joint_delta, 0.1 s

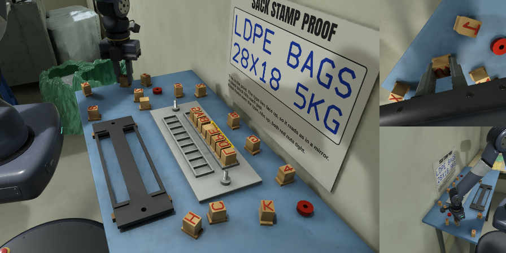R joints -48 40 98 0 43 -22, 337 309 42, 0 0 -100, 94 -34 0, 25. Torso joints 480. Camera 387 -552 460, 15 80 -59, 98 -18 -1

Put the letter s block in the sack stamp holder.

R502467492497543497489
